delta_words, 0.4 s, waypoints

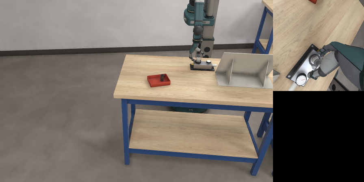R 514 1003 1901, 59 80 -11, -79 60 15, 75, tips 16 2 124, 21 92 125, 4 91 125. Base. Camera 1960, 0 58 82, 100 1 0

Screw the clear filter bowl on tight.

R right 1 down 1 near 2 ccw 47 open 1t500500500i500500500m500500500 B500500500
